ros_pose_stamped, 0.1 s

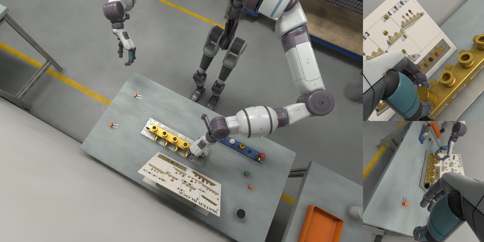R 524 -398 205, 50 -9 -86, 18 98 0, 48, tips 22 24 153, 30 92 155, 6 92 154. L 719 246 100, -1 2 -100, -98 18 1, 29, tips 23 -33 153, 34 -82 154, 9 -82 154. Camera 925 260 1219, -26 -15 -95, -56 83 2
right_pose: {position: {x: 0.5238, y: -0.3979, z: 0.2049}, orientation: {x: 0.084, y: 0.962, z: -0.024, w: 0.260}}
right_gripper: {position: 0.0477}
right_thumb: {thumb_x: 0.0215, thumb_y: 0.0240, thumb_z: 0.1532}
right_index: {index_x: 0.0297, index_y: 0.0922, index_z: 0.1548}
right_middle: {middle_x: 0.0060, middle_y: 0.0921, middle_z: 0.1544}
left_pose: {position: {x: 0.7186, y: 0.2462, z: 0.1000}, orientation: {x: -0.640, y: 0.769, z: 0.010, w: 0.004}}
left_gripper: {position: 0.0287}
left_thumb: {thumb_x: 0.0225, thumb_y: -0.0328, thumb_z: 0.1527}
left_index: {index_x: 0.0337, index_y: -0.0816, index_z: 0.1541}
left_middle: {middle_x: 0.0088, middle_y: -0.0822, middle_z: 0.1540}

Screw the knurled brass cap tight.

right_pose: {position: {x: 0.5237, y: -0.3982, z: 0.2043}, orientation: {x: 0.084, y: 0.962, z: -0.025, w: 0.259}}
right_thumb: {thumb_x: 0.0216, thumb_y: 0.0237, thumb_z: 0.1533}
right_index: {index_x: 0.0297, index_y: 0.0920, index_z: 0.1549}
right_middle: {middle_x: 0.0060, middle_y: 0.0920, middle_z: 0.1545}
left_pose: {position: {x: 0.7189, y: 0.2458, z: 0.1011}, orientation: {x: -0.519, y: 0.855, z: 0.001, w: 0.000}}
left_gripper: {position: 0.0141}
left_thumb: {thumb_x: 0.0239, thumb_y: -0.0584, thumb_z: 0.1450}
left_index: {index_x: 0.0322, index_y: -0.0700, index_z: 0.1507}
left_middle: {middle_x: 0.0081, middle_y: -0.0696, middle_z: 0.1492}
